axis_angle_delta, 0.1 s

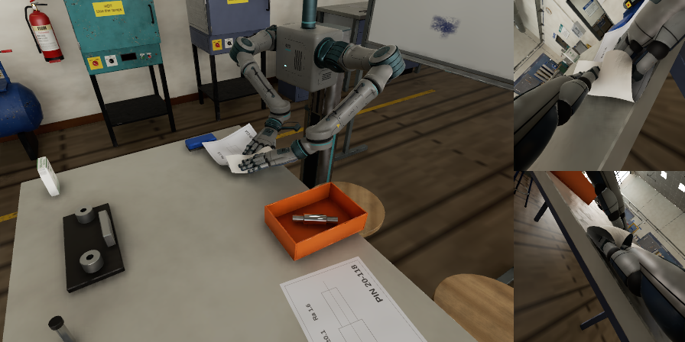R 518 277 834, 34 8 -94, 82 46 34, 26, tips 56 104 74, 27 140 92, 5 150 97, -18 142 92, -39 120 81. L 575 381 861, 25 -13 -96, -74 61 -28, 27, tips 55 -104 75, 27 -141 91, 4 -151 96, -17 -142 92, -40 -120 81. Camera 1102 1032 1492, -48 -65 -59, -80 60 -2

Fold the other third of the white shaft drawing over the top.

right position: 0.0 -0.1 -0.4; rotation: -0.69 0.73 0.00 1.1; gripper: 2.4; thumb: 0.0 -0.1 0.1; index: 0.0 -0.4 0.4; middle: 0.1 -0.1 0.1; ring: 0.0 -0.1 0.0; little: 0.0 0.0 0.0
left position: 0.1 0.6 0.6; rotation: 0.81 0.53 -0.24 8.6; gripper: 2.7; thumb: 0.0 0.0 0.0; index: 0.0 0.0 0.0; middle: 0.1 0.0 0.1; ring: 0.0 0.0 0.0; little: 0.0 0.1 0.0
